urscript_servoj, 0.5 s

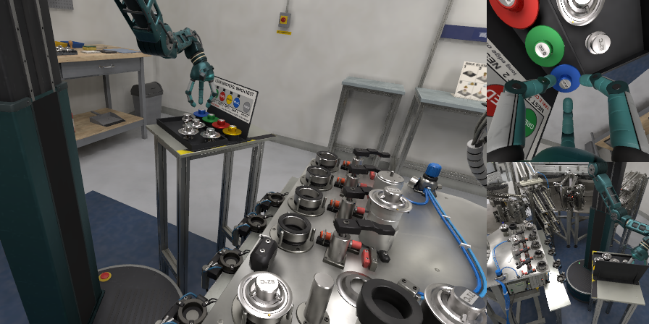R joints -75 40 56 -40 -102 -85, 276 459 34, 0 0 -100, -89 45 0, 45, tips 0 -30 152, 26 15 152, -27 15 152. Torso joints 777. Base. Camera 313 -699 338, 13 89 -43, 99 -9 10
servoj([-1.3051, 0.6975, 0.9769, -0.6984, -1.7843, -1.4846])
rq_move(178)
set_thumb([0.000, -0.030, 0.152])
set_index([0.026, 0.015, 0.152])
set_middle([-0.027, 0.015, 0.152])
set_torso([0.777])
set_base([0.000, 0.000, 0.0000])

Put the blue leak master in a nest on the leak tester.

servoj([-1.2990, 0.7687, 0.7228, -0.6825, -1.6516, -1.3546])
set_thumb([0.000, -0.031, 0.152])
set_index([0.027, 0.015, 0.152])
set_base([0.000, 0.000, 0.0004])
